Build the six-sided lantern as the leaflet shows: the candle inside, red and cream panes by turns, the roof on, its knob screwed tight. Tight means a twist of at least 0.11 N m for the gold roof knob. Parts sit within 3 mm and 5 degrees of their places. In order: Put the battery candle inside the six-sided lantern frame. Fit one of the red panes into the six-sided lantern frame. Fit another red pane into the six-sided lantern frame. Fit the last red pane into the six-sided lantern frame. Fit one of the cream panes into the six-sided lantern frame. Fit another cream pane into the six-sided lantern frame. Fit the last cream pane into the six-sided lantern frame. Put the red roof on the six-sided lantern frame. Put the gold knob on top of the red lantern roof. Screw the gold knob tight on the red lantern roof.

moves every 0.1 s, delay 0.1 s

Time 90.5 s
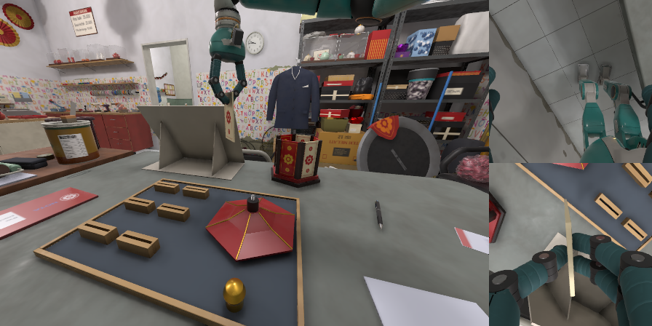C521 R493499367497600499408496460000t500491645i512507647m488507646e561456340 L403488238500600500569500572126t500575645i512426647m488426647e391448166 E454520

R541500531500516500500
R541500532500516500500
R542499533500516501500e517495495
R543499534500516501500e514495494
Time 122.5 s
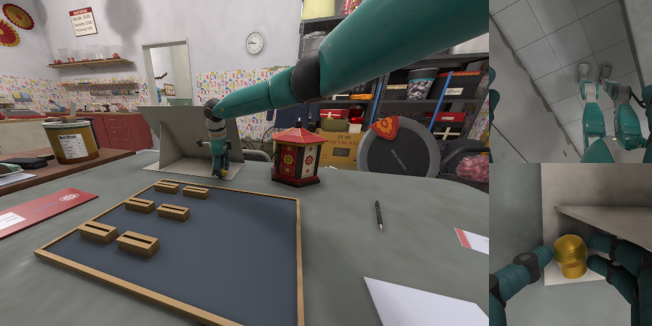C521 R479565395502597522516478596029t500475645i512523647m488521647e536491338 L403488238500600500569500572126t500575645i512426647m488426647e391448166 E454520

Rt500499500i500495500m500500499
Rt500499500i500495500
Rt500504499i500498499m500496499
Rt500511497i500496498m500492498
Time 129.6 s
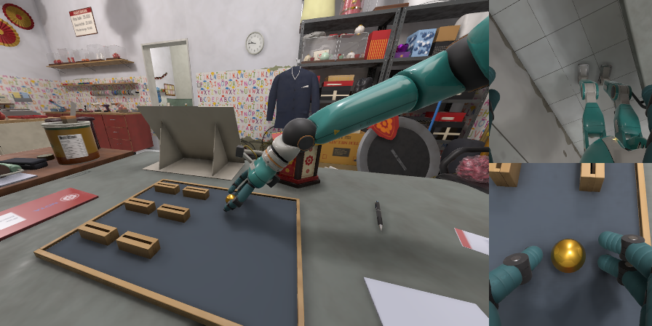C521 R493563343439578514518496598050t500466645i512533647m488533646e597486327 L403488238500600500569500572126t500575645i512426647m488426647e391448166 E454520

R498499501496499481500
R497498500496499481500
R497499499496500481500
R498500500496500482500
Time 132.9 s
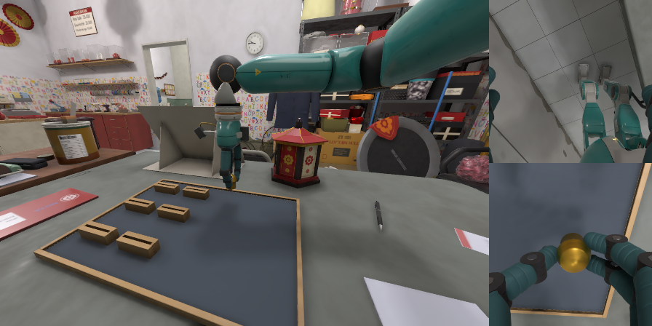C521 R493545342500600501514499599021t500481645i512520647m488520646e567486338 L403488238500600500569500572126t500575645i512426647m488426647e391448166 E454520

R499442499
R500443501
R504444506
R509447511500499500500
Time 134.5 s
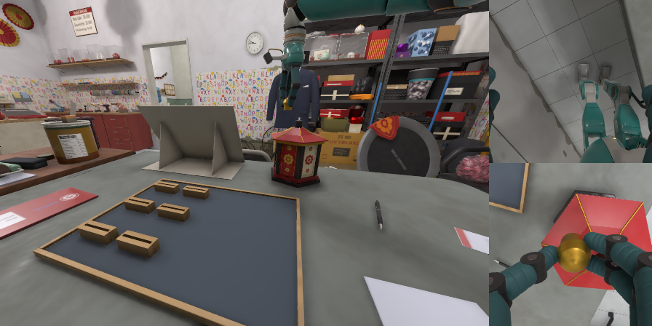C521 R538501385500600500494500600021t500481645i512520647m488520646e588456331 L403488238500600500569500572126t500575645i512426647m488426647e391448166 E454520

R529501527501496500500
R520501518501497499500
R510501509
hold
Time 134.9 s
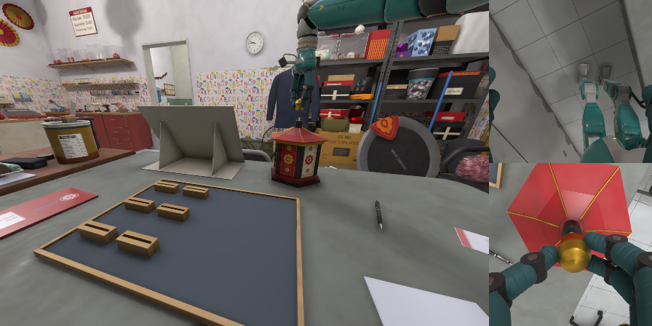C521 R549502395500600500489500599021t500481645i512520647m488520646e586458332 L403488238500600500569500572126t500575645i512426647m488426647e391448166 E454520

hold
hold
hold
R500505499501500501500
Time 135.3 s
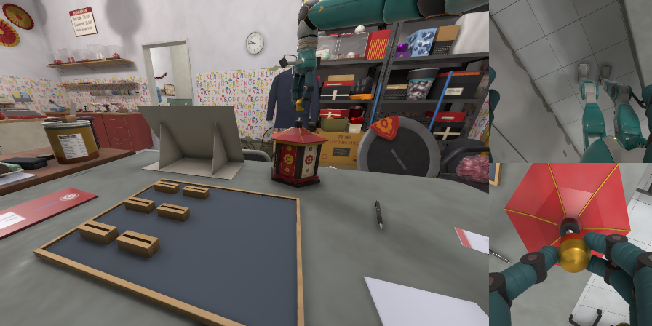C521 R549502396500600500489500599021t500481645i512520647m488520646e586458332 L403488238500600500569500572126t500575645i512426647m488426647e391448166 E454520

R500510497
R500512497
R500512497501500501500
R500510498
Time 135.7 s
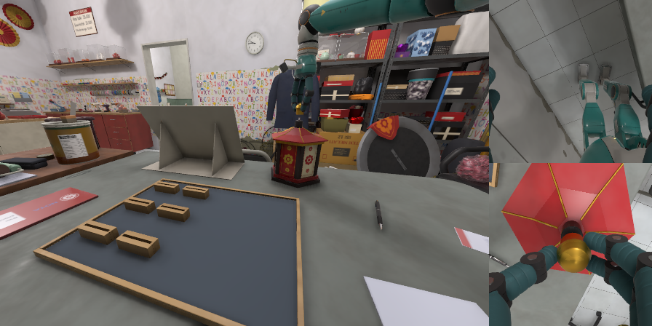C521 R549506395499600501489499599021t500481645i512520647m488520646e588457331 L403488238500600500569500572126t500575645i512426647m488426647e391448166 E454520

R501508500
R500507501
R500506500t500511497i500488496
hold
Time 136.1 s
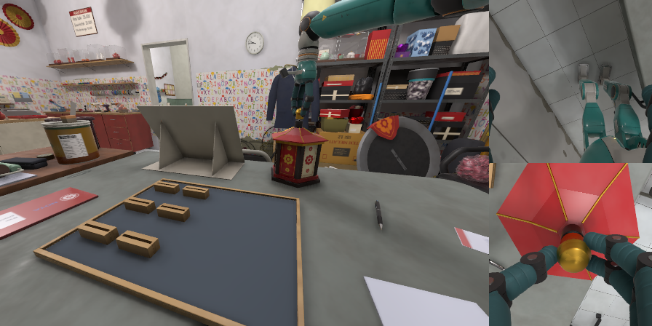C521 R550509395499600502489498599021t500481645i512520647m488520646e589457330 L403488238500600500569500572126t500575645i512426647m488426647e391448166 E454520

R500501500
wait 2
R500501501499506499500
R501501502498516499500
R501501502498533499500
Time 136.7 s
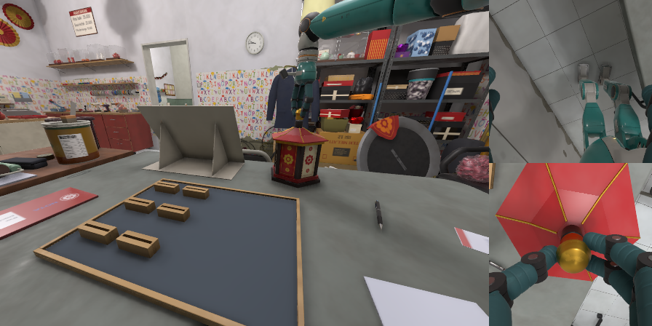C521 R550510395499600502492498600020t500481645i512519646m488519646e589458330 L403488238500600500569500572126t500575645i512426647m488426647e391448166 E454520

R501501502499548500500
R501501501500554500500
R501500501500556500500
R501500501500557500500
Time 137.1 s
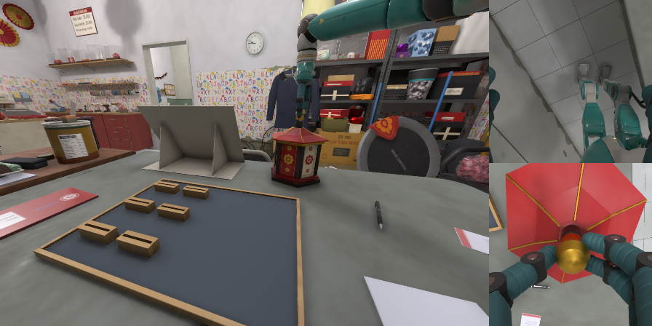C521 R550510395500600500551500586020t500481646i512518646m488518646e588459331 L403488238500600500569500572126t500575645i512426647m488426647e391448166 E454520

R501500501500557500500
R501500501500557500500t500512495i500491497m500493498
R501500501500556499500
R501500500500556499500
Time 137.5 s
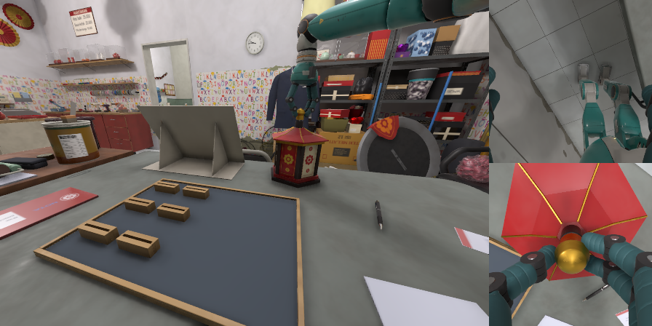C521 R550510396499600500598500520020t500481646i512518646m488518646e588459331 L403488238500600500569500572126t500575645i512426647m488426647e391448166 E454520

R501500500500556500500e500495499
R501500500500557500500
R501500500500556500500
R501500500500557500500
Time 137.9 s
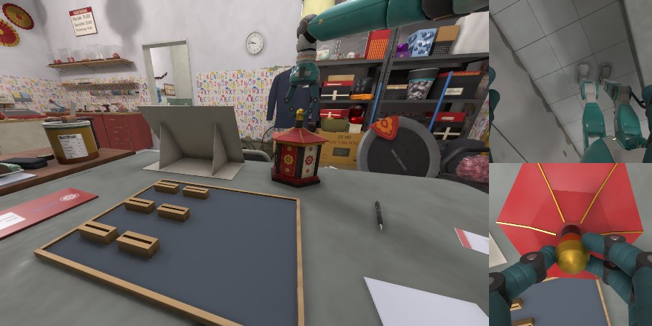C521 R550510396500600500581500441020t500481645i512518646m488518646e587458331 L403488238500600500569500572126t500575645i512426647m488426647e391448166 E454520

R500500500500557500500
R500500499500556500500
R500500499500556500500
R500500499500556500500
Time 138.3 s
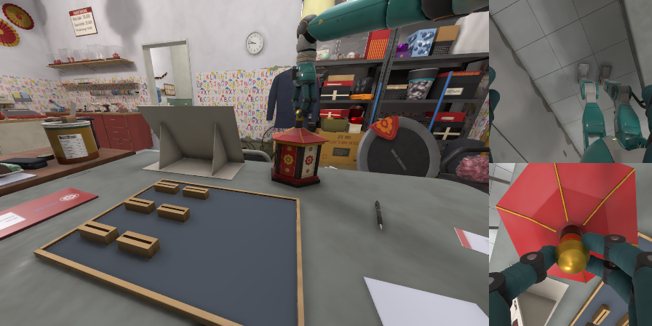C521 R550510396500600500511500401020t500481645i512518646m488518646e587458331 L403488238500600500569500572126t500575645i512426647m488426647e391448166 E454520

R500500499500557500500
R500500499500556500500
R500500499500556500500
R500500499500557500500
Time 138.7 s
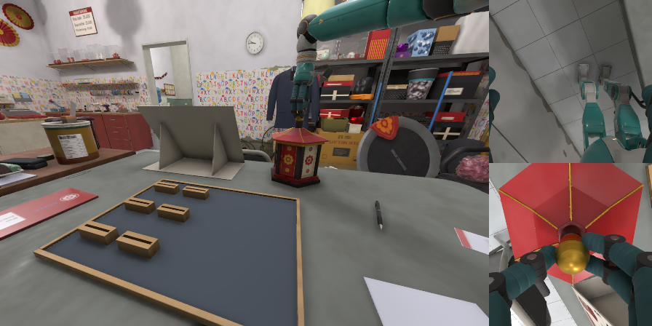C521 R550510395500600500434500425020t500481645i512518646m488518646e587458331 L403488238500600500569500572126t500575645i512426647m488426647e391448166 E454520

R500500499500557500500
R500500500500556500500
R500500500500556500500
R500500500500556500500
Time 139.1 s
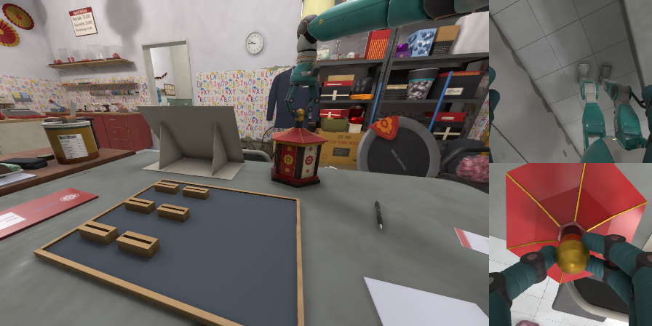C521 R550510395500600500400500498020t500481645i512518646m488518646e587458331 L403488238500600500569500572126t500575645i512426647m488426647e391448166 E454520

R500500500500553500500
R500500501500534500500
hold
hold
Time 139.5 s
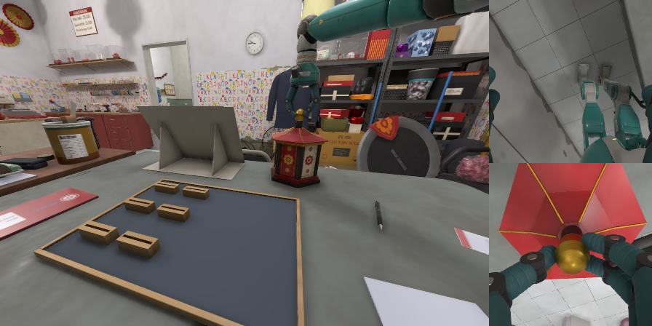C521 R550511395500600500422500563020t500481645i512518646m488518646e587458331 L403488238500600500569500572126t500575645i512426647m488426647e391448166 E454520

R500500500
Rt500509497i500494498m500495498
Rt500503499i500498499m500498499
Rt500499500i500501500m500501500
Rt500498500i500502500m500502500
Rt500497500i500503500m500503500
Rt500496500i500504500m500504500
Rt500496500i500504500m500505500
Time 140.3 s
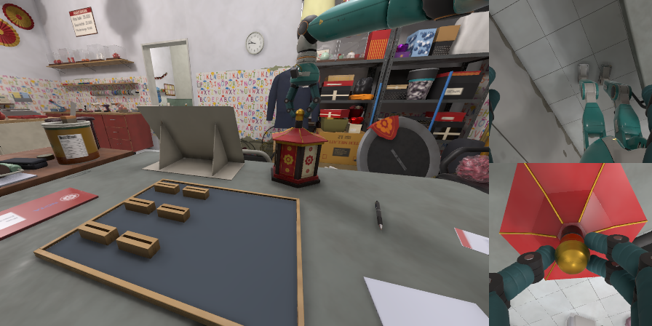C521 R550511395500600500423500564026t500478646i512521646m488521646e587458331 L403488238500600500569500572126t500575645i512426647m488426647e391448166 E454520

Rt500497500m500503501
hold
R500498500500494500500
R499496500501484500500i500501500
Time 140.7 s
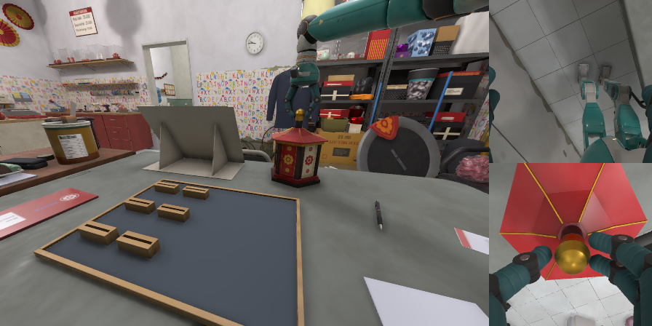C521 R550511395500600500422500563033t500474646i512524646m488525647e587458331 L403488238500600500569500572126t500575645i512426647m488426647e391448166 E454520

R499496500501468500500
R499498500500454500500
R500499500500447500500
R500500500500445500500
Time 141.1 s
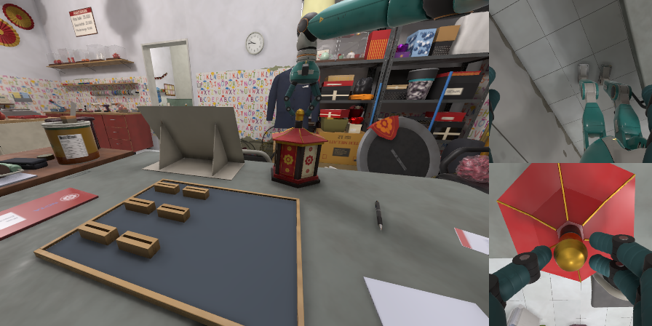C521 R549509395500600500401500515033t500474646i512525646m488525647e587458331 L403488238500600500569500572126t500575645i512426647m488426647e391448166 E454520

R500500500500445500500e499497500
R500500500500445499500
R500500500500445500500
R500500500500445500500
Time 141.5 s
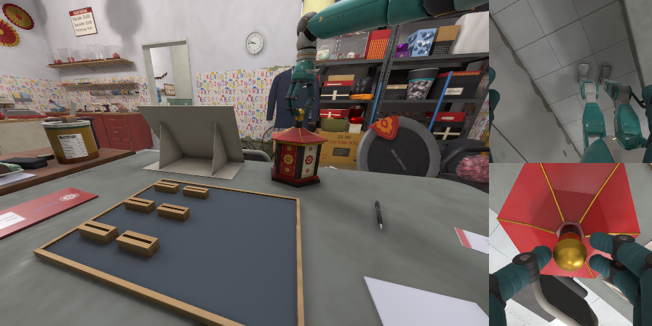C521 R550509395500600500421500439033t500474646i512525646m488525647e587457331 L403488238500600500569500572126t500575645i512426647m488426647e391448166 E454520

R501500500500445500500
R501500500500445500500
R500500500500445500500
R499500500500445500500
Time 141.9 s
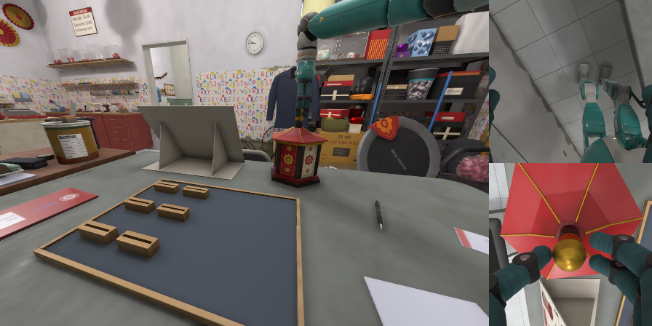C521 R550509395500600500490500401033t500474646i512525646m488525647e587458331 L403488238500600500569500572126t500575645i512426647m488426647e391448166 E454520

R500500500500445500500
R500500500500445500500
R500500500500445500500
R500500500500445500500
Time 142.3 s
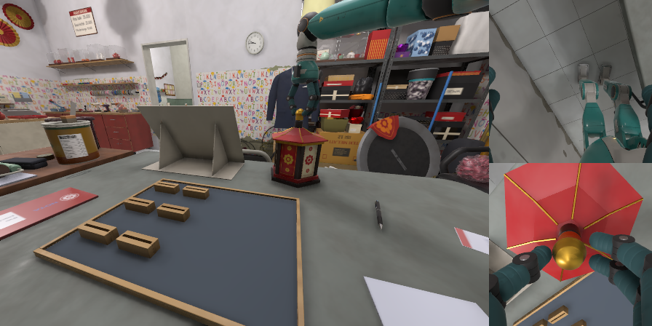C521 R550509395500600500565500424033t500474646i512525646m488525647e587458331 L403488238500600500569500572126t500575645i512426647m488426647e391448166 E454520

R500500500501445500500
R499500500501445500500
R499500499500445500500
R499501499500445500500
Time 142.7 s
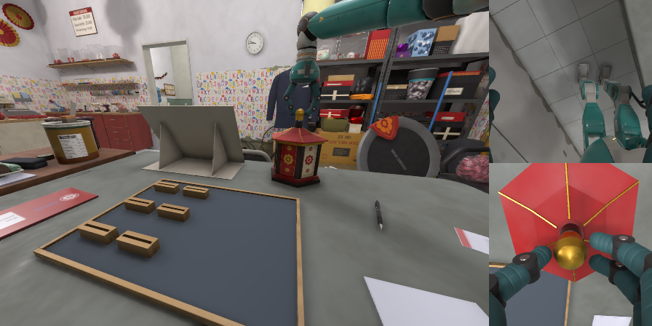C521 R549509395500600501600500495033t500474646i512525646m488525647e588458331 L403488238500600500569500572126t500575645i512426647m488426647e391448166 E454520

R500501500500445500500
R500500500500445500500
R500500500500445500500
R500500500500445500500e500497499
